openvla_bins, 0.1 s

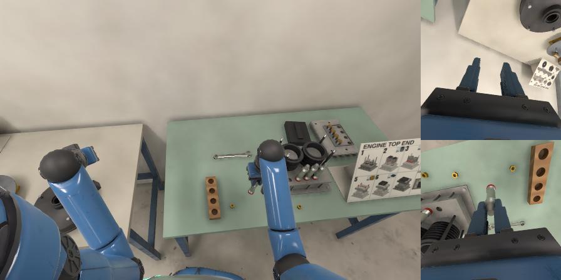R 180 162 785, -1 57 82, -99 8 -6, 17. L -412 59 661, -34 0 94, -86 40 -31, 40. Base. Camera 924, 0 -62 -79

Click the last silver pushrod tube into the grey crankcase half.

145 121 129 128 128 128 0 128 128 128 128 128 128 108 128 128 128
